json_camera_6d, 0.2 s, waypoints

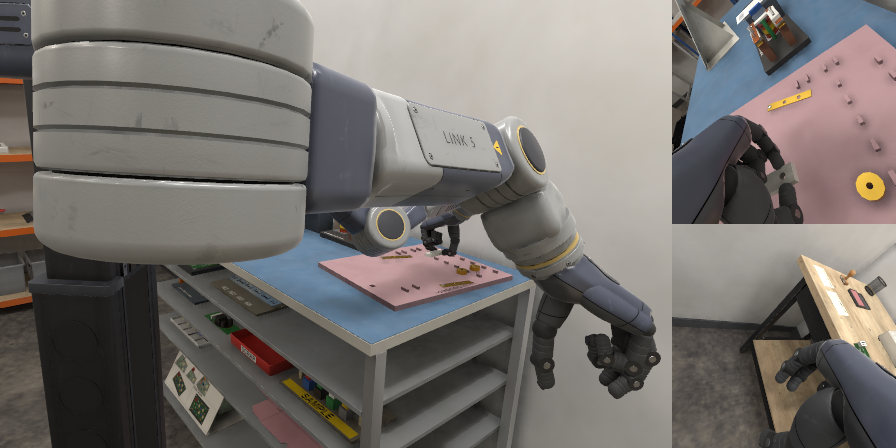R 243 152 463, -3 97 25, 100 4 -2, 49, tips 15 14 125, 24 79 126, 6 78 125, -10 40 66, -21 40 60. L 258 80 1175, -4 97 25, 68 21 -70, 8, tips 18 -31 106, 18 -63 108, 7 -45 62, -10 -42 56, -22 -42 51. Base. Camera 428, 4 -97 -25
{"right": {"position": [0.243, 0.152, 0.463], "rotation": [0.027, -0.246, 0.969, 0.999, 0.038, -0.019], "gripper": 0.049, "thumb": [0.015, 0.014, 0.125], "index": [0.024, 0.079, 0.126], "middle": [0.006, 0.078, 0.125], "ring": [-0.010, 0.040, 0.066], "little": [-0.021, 0.040, 0.060]}, "left": {"position": [0.258, 0.080, 1.175], "rotation": [0.732, -0.143, 0.666, 0.680, 0.208, -0.703], "gripper": 0.008, "thumb": [0.018, -0.031, 0.106], "index": [0.018, -0.063, 0.108], "middle": [0.007, -0.045, 0.062], "ring": [-0.010, -0.042, 0.056], "little": [-0.022, -0.042, 0.051]}, "base": [0.000, 0.000, 0.000]}

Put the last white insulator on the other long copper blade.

{"right": {"position": [0.243, 0.152, 0.463], "rotation": [0.027, -0.244, 0.969, 0.999, 0.039, -0.018], "gripper": 0.049, "thumb": [0.015, 0.014, 0.124], "index": [0.024, 0.079, 0.126], "middle": [0.006, 0.078, 0.125], "ring": [-0.010, 0.040, 0.066], "little": [-0.022, 0.040, 0.059]}, "left": {"position": [0.237, 0.053, 1.202], "rotation": [0.858, -0.096, 0.505, 0.513, 0.234, -0.826], "gripper": 0.000, "thumb": [0.018, -0.035, 0.104], "index": [0.019, -0.056, 0.105], "middle": [0.007, -0.045, 0.063], "ring": [-0.011, -0.042, 0.056], "little": [-0.022, -0.042, 0.051]}, "base": [0.000, 0.000, 0.000]}
